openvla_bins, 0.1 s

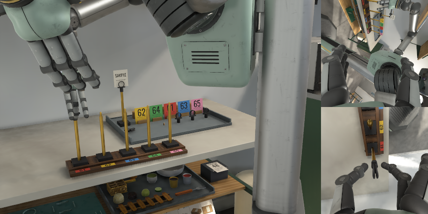R -296 22 1150, 5 98 21, 38 18 -91, 31, tips 0 -25 145, 23 102 129, 0 24 146, -23 102 129. L -132 -107 521, 19 22 96, -11 -96 24, 126, tips 0 76 145, 23 -74 147, 0 -74 147, -23 -74 147. Base. Camera 527, -3 -96 -27

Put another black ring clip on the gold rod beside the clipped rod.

128 120 126 128 128 128 65 128 128 128 128 128 128 128 128 128 128 128 128 128 128 128 128 128 128 255 128 128 128 128 128 128 128 128 128 128 128 128 128 128 128
